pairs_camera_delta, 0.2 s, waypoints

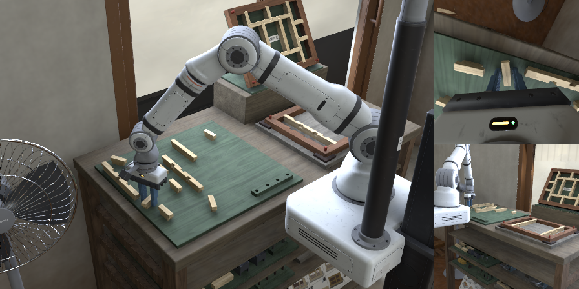R -204 166 1517, -1 84 54, -87 -27 41, 26. Camera 996, 1 -84 -54

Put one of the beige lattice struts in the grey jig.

position x=+0 y=+0 z=+0 rotation rx=+0.5 ry=+0.1 rz=+0.2 grip=-25
